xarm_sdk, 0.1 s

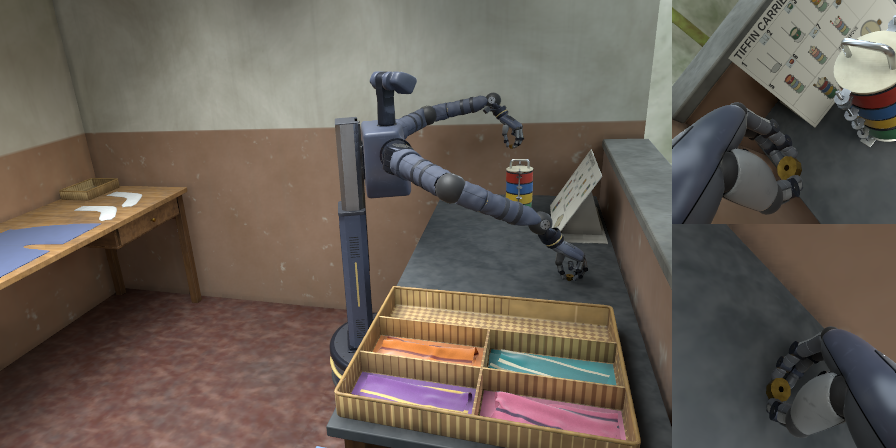R 586 -535 797, 0 0 -100, 99 -12 0, 17, tips 15 31 124, 24 63 125, 6 63 125, -10 40 61, -21 40 55. L 640 306 1054, -1 0 -100, -76 64 0, 17, tips 16 -29 124, 23 -61 125, 6 -62 125, -10 -43 56, -22 -42 51. Base. Camera -105 -2141 1630, -4 94 -34, 100 1 -8
right.set_servo_cartesian([585.7, -535.0, 797.4, -180.0, 0.1, 83.0])
right.set_gripper_position(153)
right.move_thumb(15.2, 31.0, 123.8)
right.move_index(24.0, 63.4, 125.1)
right.move_middle(6.2, 63.1, 124.8)
right.move_ring(-9.6, 40.1, 60.9)
right.move_little(-20.9, 39.5, 55.4)
left.set_servo_cartesian([640.4, 305.7, 1054.1, 179.8, -0.3, -130.1])
left.set_gripper_position(153)
left.move_thumb(16.0, -29.3, 124.2)
left.move_index(23.5, -60.9, 125.3)
left.move_middle(6.3, -62.2, 125.3)
left.move_ring(-10.5, -43.0, 56.0)
left.move_little(-22.1, -41.9, 50.7)
base.move(0.0, 0.0, 0.0)

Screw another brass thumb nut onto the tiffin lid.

right.set_servo_cartesian([585.8, -535.0, 798.9, -180.0, 0.1, 83.0])
right.set_gripper_position(24)
right.move_thumb(16.9, 45.5, 118.9)
right.move_index(22.9, 56.0, 123.1)
right.move_middle(6.1, 56.5, 122.1)
right.move_ring(-9.7, 40.6, 58.3)
right.move_little(-20.9, 40.0, 53.6)
left.set_servo_cartesian([640.4, 305.9, 1054.2, 179.8, -0.3, -130.1])
left.set_gripper_position(19)
left.move_thumb(17.2, -44.5, 120.0)
left.move_index(22.2, -53.3, 122.9)
left.move_middle(6.1, -53.9, 121.9)
left.move_ring(-10.7, -43.3, 55.9)
left.move_little(-21.7, -41.9, 50.6)
